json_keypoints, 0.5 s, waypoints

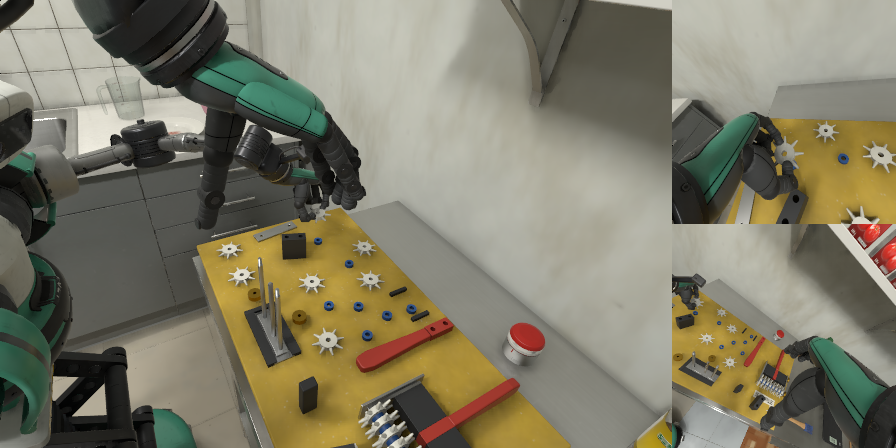R 394 -302 434, 0 0 -100, 100 0 0, 96, tips 15 -12 123, 21 106 124, 4 106 125, -13 107 122, -28 104 102. L 615 31 136, 16 -31 -94, -86 -50 2, 15, tips 18 -26 107, 18 -66 108, 6 -45 64, -10 -42 57, -22 -41 52. Base. Camera 299 -564 613, 42 69 -59, 87 -49 6
{"right": {"points": [394.2, -302.4, 554.1, 336.0, -302.3, 434.2, 452.0, -302.5, 434.1], "thumb": [14.9, -12.0, 123.1], "index": [21.1, 105.6, 124.2], "middle": [3.9, 106.2, 125.3], "ring": [-12.6, 106.7, 121.6], "little": [-28.2, 104.4, 102.2]}, "left": {"points": [596.4, 68.9, 248.2, 600.5, 22.6, 136.2, 630.4, 40.1, 135.5], "thumb": [17.7, -25.7, 106.9], "index": [17.7, -65.9, 108.2], "middle": [6.3, -44.8, 63.8], "ring": [-10.1, -41.8, 57.0], "little": [-21.8, -41.2, 51.6]}, "base": [0.0, 0.0, 0.000]}

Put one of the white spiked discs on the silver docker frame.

{"right": {"points": [394.6, -302.3, 554.3, 336.5, -302.2, 434.3, 452.5, -302.4, 434.2]}, "left": {"points": [513.4, -13.1, 303.0, 510.8, -53.5, 189.6, 529.4, -45.6, 188.1], "thumb": [17.2, -32.6, 104.0], "index": [18.6, -56.9, 104.2], "middle": [6.3, -44.8, 63.2], "ring": [-10.6, -42.2, 56.5], "little": [-21.4, -41.0, 51.7]}, "base": [0.1, 0.0, 0.000]}
